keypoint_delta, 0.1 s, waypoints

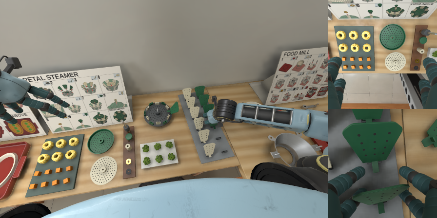R 262 598 322, 16 93 34, 98 -20 7, 48, tips 18 -32 131, 19 32 131, -19 32 131, -19 -32 131. L -366 318 193, 0 100 0, 99 0 15, 112, tips 19 66 131, 19 -66 131, -19 -66 131, -19 66 131. Base. Head -9 57. Camera 640, 0 84 54, 100 0 0

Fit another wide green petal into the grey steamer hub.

R502500498491499503500500505t500500500i500500500m500500500r500500500 L500500500 B500500500 E500500
